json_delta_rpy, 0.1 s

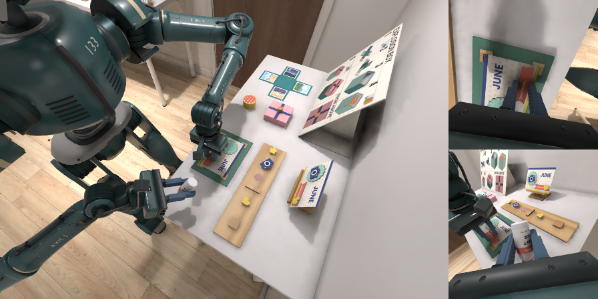R 389 -30 105, 58 70 -42, 77 -64 0, 29. L 355 127 23, 0 0 -100, -100 -1 0, 22. Base. Camera 589 -162 634, -28 46 -84, 86 50 -2

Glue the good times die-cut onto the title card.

{"right": {"grip": 0.25}, "left": {"position": {"x": -0.2, "y": 0.1, "z": -1.4}, "grip": 0.19}}
